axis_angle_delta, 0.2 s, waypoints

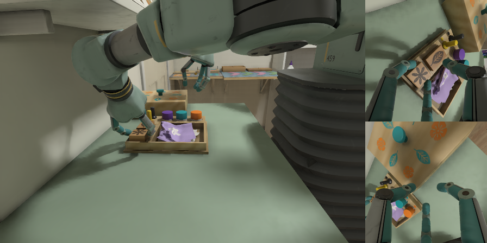R 495 -232 117, 35 9 -93, -91 -21 -36, 51, tips 0 -33 146, 29 17 146, -29 17 146. L 631 69 61, 0 -62 -79, -4 -79 62, 59, tips 0 47 146, 30 -15 151, -30 -13 151. Base. Camera 455 566 261, 10 -93 -35, -99 -10 -3

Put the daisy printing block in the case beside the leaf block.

right position: 6.0 -1.7 0.2; rotation: -0.05 0.08 -1.00 9.8; gripper: 4.4; thumb: 0.0 0.3 -0.1; index: -0.5 -0.3 -0.1; middle: 0.5 -0.2 -0.1
left position: -0.4 1.5 2.1; rotation: -0.92 0.25 0.30 3.3; gripper: 6.8; thumb: 0.0 0.4 0.0; index: 0.5 -0.4 -0.2; middle: -0.4 -0.4 -0.2
base: 0.0 0.0 0.0
